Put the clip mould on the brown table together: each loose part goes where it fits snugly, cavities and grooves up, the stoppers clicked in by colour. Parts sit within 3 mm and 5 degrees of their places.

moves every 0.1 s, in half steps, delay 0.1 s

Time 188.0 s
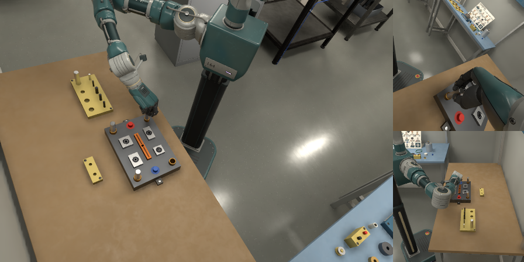C554 R498720418502600500588498452006t515537624i524555625m506561625r490543556l478542551e445656501

R503508499
R502510501
R504510501
R504510501
R503508499
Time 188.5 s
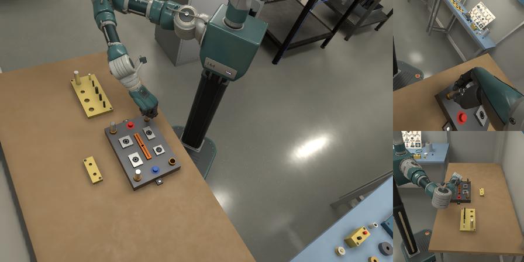C554 R498723418502600500588498452006t515537624i524555625m506561625r490543556l478542551e445657500

R503504499
R504502501
R504500501
hold
hold
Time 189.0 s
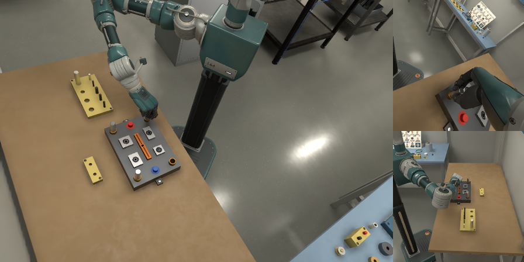C554 R498725418502600500588499452006t515537624i524555625m506561625r490543556l478542551e445657500

Rt499506498i499499500m500495498
R502496501t499500500i500499500m500499500
R502492501t500499500i500501500m500501500
R504486501t500499500i500502500m500502500
R504474501t500498500i500503500
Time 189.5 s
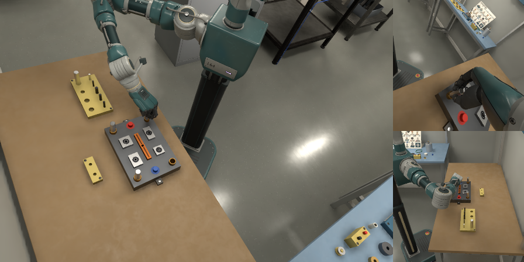C554 R497724418502600500588498452009t514535624i524555625m506562625r490543556l478542551e445657500

R502462501t500498500i500503500m500503500
R493454502500504500500t500493500i500508500m500506500r500498503l500499503
R477452504500510500500t501497500i500505500m500502500
R448458508500516500500t501493500i500509500m500506500r500498507l501497504
R420468512500524500500t501494500i500507500l501499505
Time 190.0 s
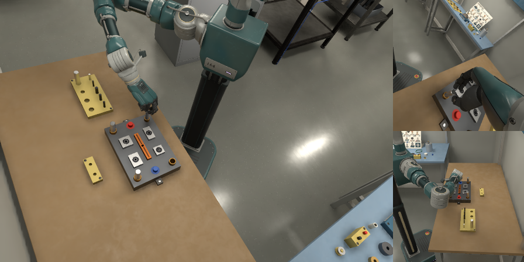C554 R495714418502600499586498449020t514529624i524563625m506567625r490542558l478541553e446654504

R401478518500528500500m500503500r500499503l500500503e526480561
R395486524502530501500t500497500i500503501r500500502l500500503e528484560
R394492530501530503500r500500502e529484552
R395494535501530503500r500500502l501499503e529486552
R398496543501530503500r500500502
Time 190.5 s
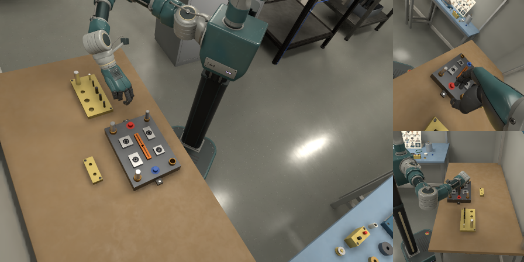C554 R467709424501600499569499427031t515524624i524570626m506570625r490541564l478539558e454648521

R400498550500532500500
R401500557500532500500
R406502561501530503500
R410504566501530503500
R415504572501530503500
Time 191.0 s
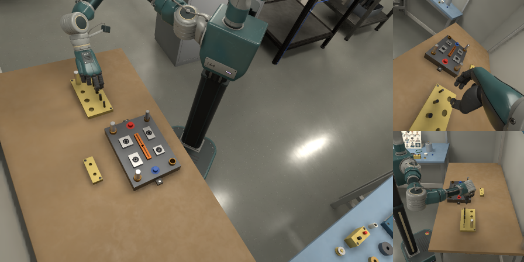C554 R442709437501600499548499412031t515524624i524570626m506570625r490541566l479539560e461645529

R420508574502530501500
R429512574502528501500
R442520563501524503500
R460526549499520502500
R479528526
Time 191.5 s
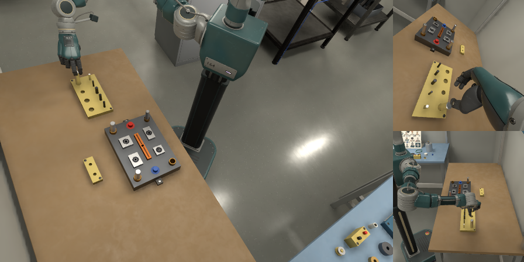C554 R421713457500600500522500403031t515524624i524570626m506570625r490541566l479539560e467643537

R495524509502504501500
R500516500
R503506499
hold
hold
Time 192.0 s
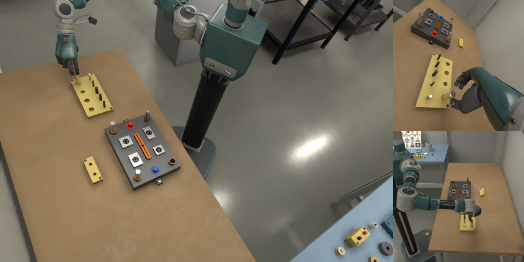C554 R419717460500600500519500402031t515524624i524570626m506570625r490541566l479539560e467644537

hold
R503508499
R501518498
R501532498
R503540499
R503534499
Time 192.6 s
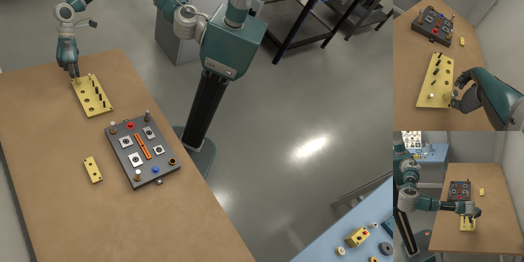C554 R419722460500600500519500402031t515524624i524570626m506570625r490541566l479539560e466644536

R503522499t500503500i500496500m500498500
R503512499t500505500i500494500m500495500
R502506501i500494500
R502502501t500504500i500493499m500495500
R503500499t500504500i500494499m500495500
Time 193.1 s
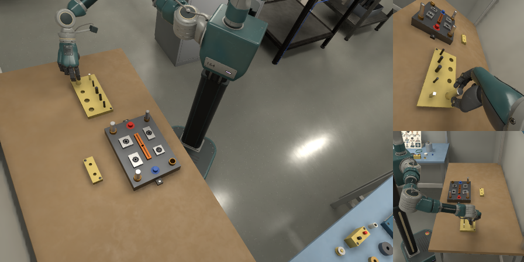C554 R419727460500600500519500402022t515528624i524564626m506566625r490541566l479539560e465646534

Rt500504500i500494500
Rt500504500i500496500m500495500
Rt500499500i500501500m500495500
Rm500495500
Rt500502500i499498500m501500500
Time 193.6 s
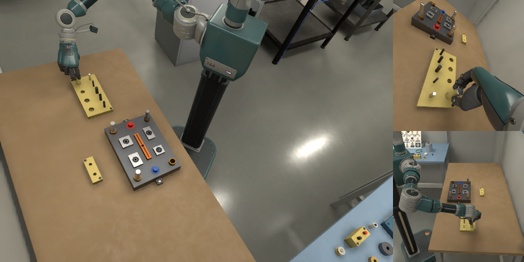C554 R419727460500600500519500402015t515529625i524560626m506559626r490541566l479539560e465646534

Rt500509498i499495499m500499499r500500499l500500499
R502498501t501511498i499494499r500500497l500500497
R502492501m499497498l501500497
R503482499t501510497i499494498m500496498r500500497
R503468499t501510497i499493498m500495498r500500497l501501497
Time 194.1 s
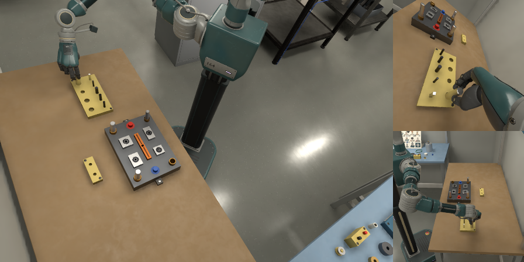C554 R419726460500600500519500402013t515531625i524560626m506559625r490540563l479539557e465646535

R504458500
R504444495500504500500t501511497r500500497
R509432488500506500500t501513496i498492497r500500497l500500498
R518424468500510500500t501514496m500495498l500500498
R533422448500512500500t502515496i498491497r500501497l500500498
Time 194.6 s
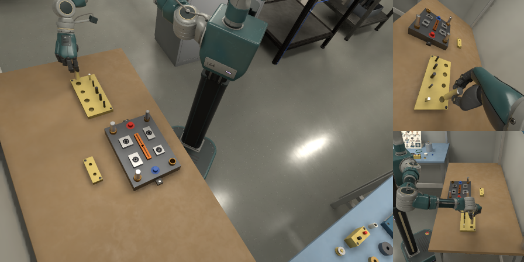C554 R420713458500600500516500401012t515532624i524559626m506559625r490540559l479540554e468643537

R545434427498514499500m500494497l500501498
R554450414498514499500
R562466406500514500500r499501499
R566476405500514500500e471500470
R570486407498514499500r499501499l500501499e467504464
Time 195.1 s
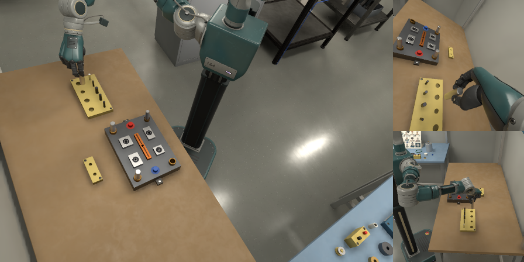C554 R432699437500600500504500400012t515532625i524559626m507559625r490542557l479541551e466638534

R573490410498516499500e463506456
R578496414500516500500
R581496415500516500500
R584498419498514499500
R586498421498514499500
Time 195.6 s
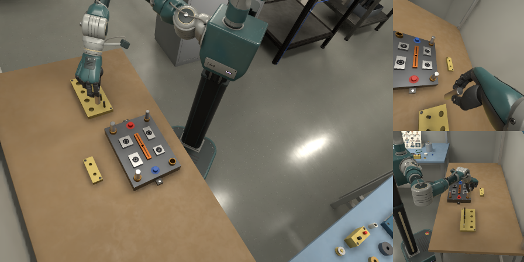C554 R452698414500600500490500400012t515532625i524559626m507559625r490542556l478542551e456641522

R589498425498516499500
R592496428500516500500
R595496431500514500500
R596498434499514502500
R598498439499516502500e489564361
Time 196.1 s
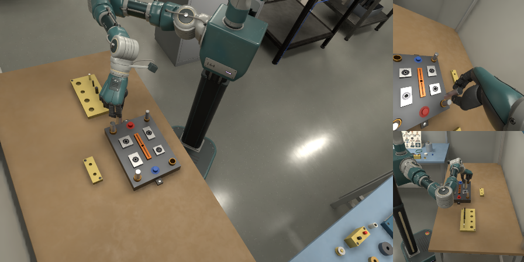C554 R475698394500600499477499403012t515532625i524559626m507559625r490542556l478542551e444658496

R601498442500516500500e502552355
R604498446498514499500e518544353
R605502450500514500500e533542352
R606506453500514500500e546536357
R607510455499514502500e558530364
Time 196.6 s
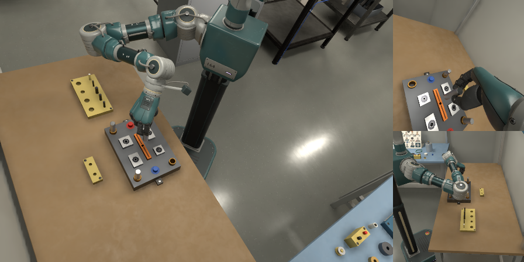C554 R501698379500600499464499407012t515532625i524559626m507559625r490542556l478542551e446672456

R607520461499514502500e566524377
R600528468500514500500e561502397
R578540476500512500500e542484428
R553546486500508500500e529490458
R527540495500504500500e515504482
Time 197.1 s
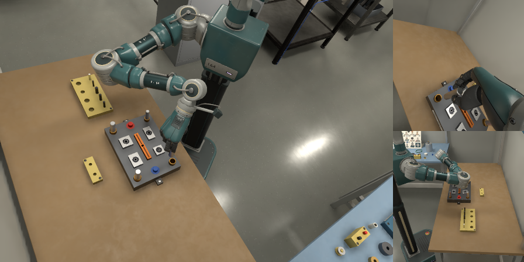C554 R525706370499600499453498412012t515532625i524559626m507559625r490542556l478542551e462675426

R511528500
R502514501m499495498r500501500
hold
hold
R504498501
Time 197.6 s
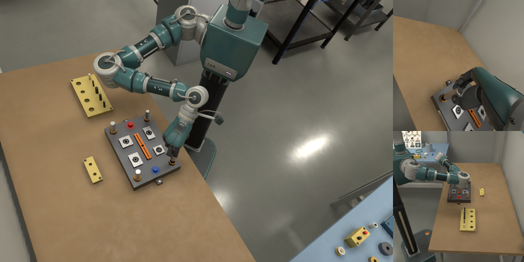C554 R527712370499600499452498412012t515532625i524559626m506559625r490543556l478542551e464677424

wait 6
R503498503
hold
hold
hold
R502500501
R504504501498502499500
R503508503
R503508503497500501500i498490496m500496498
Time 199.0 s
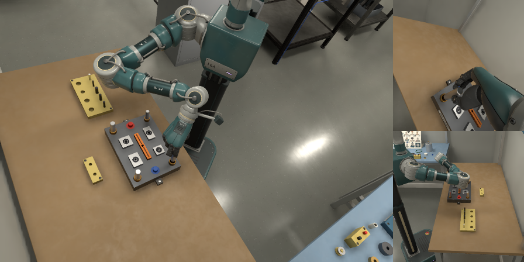C554 R527713370499600498451498413012t515532625i524559626m506559625r490543556l478542551e464677424

R504508501
R504508501
R504510501
R502508501
R502508501
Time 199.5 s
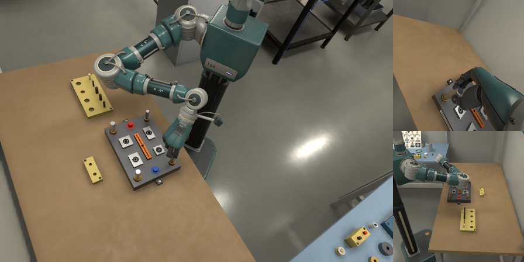C554 R527716370499600497452497413012t515532625i524559626m506559625r490543556l478542551e464679425

R502508501
R504510501
R504510501
R504510501
R502508501
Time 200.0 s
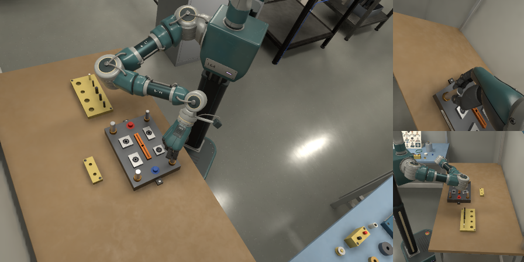C554 R527718370499600497452497413012t515532625i524559626m506559625r490543556l478542551e464680426

R502508501
R502508501
R504508501
R504510501
R504510501
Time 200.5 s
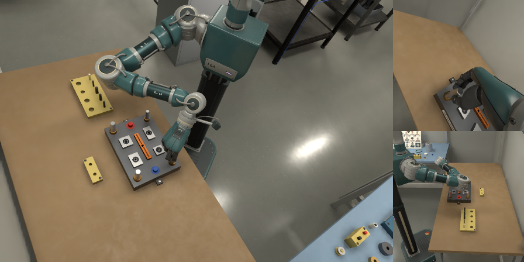C554 R527721370499600497451497413012t515532625i524559626m506559625r490543556l478542551e464682426

R502508501
R502508501
R504508501
R504508501
R504504501
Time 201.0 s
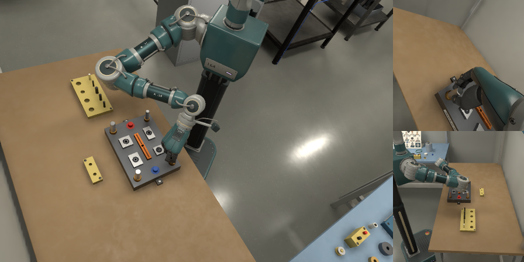C554 R527724370499600497451497413012t515532625i524559626m506559625r490543556l478542551e465683427

R502502501
hold
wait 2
Rt501507498i499495498m500498499
R504494501t501500500i500499500m500499500
R504490501t500499500i500501500m500501500
